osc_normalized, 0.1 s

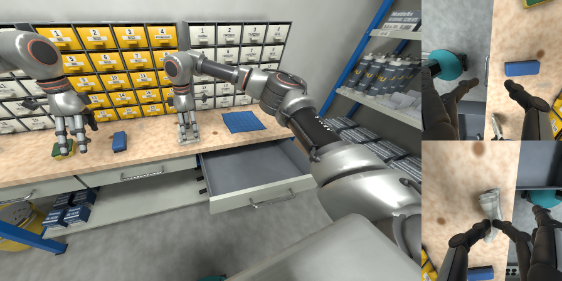R 639 -105 953, 0 0 -100, -100 5 -1, 0, tips 0 -10 146, 23 78 145, 0 8 146, -23 85 142. L 620 224 1014, 0 0 -100, 99 -11 0, 46, tips 0 33 145, 23 -102 129, 0 -31 147, -23 -103 129. Base. Camera 129 -29 1309, 70 -26 -66, -35 -94 0

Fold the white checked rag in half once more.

[-0.024, 0.063, 0.017, 0.000, -0.006, -0.019, 1.00, 0.000, 0.000, 0.000, 0.000, 0.000, 0.000, 0.000, 0.000, 0.000, 0.000, 0.000, 0.000, 0.000, 0.000, 0.000, 0.000, 0.000, 0.000, 0.28, 0.000, 0.000, 0.000, 0.000, 0.000, 0.000, 0.000, 0.000, 0.000, 0.000, 0.000, 0.000, 0.000, 0.000, 0.000]
